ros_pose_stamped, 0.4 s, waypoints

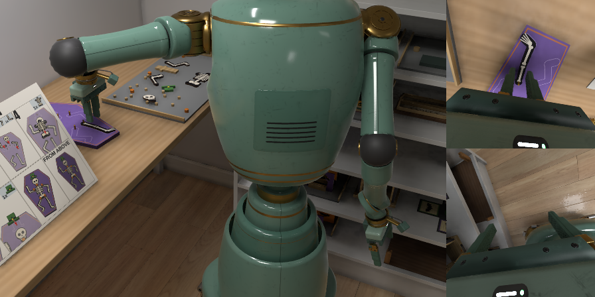R -29 -339 468, 0 -29 -96, -84 52 -16, 110. L 198 552 833, 0 0 -100, -89 46 -1, 23. Base. Camera -1196 189 1648, 83 -2 -56, -3 -100 0
right_pose: {position: {x: -0.0293, y: -0.3394, z: 0.4683}, orientation: {x: 0.473, y: -0.869, z: 0.130, w: 0.072}}
right_gripper: {position: 0.1100}
left_pose: {position: {x: 0.1980, y: 0.5516, z: 0.8329}, orientation: {x: -0.519, y: 0.855, z: -0.002, w: 0.001}}
left_gripper: {position: 0.0229}
base: {forward: 0.0000, left: 0.0000, turn_left: 0.000}

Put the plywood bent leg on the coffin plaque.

right_pose: {position: {x: -0.0292, y: -0.3395, z: 0.4682}, orientation: {x: 0.473, y: -0.869, z: 0.130, w: 0.071}}
left_pose: {position: {x: 0.2750, y: 0.5177, z: 0.8462}, orientation: {x: -0.703, y: 0.711, z: -0.004, w: 0.000}}
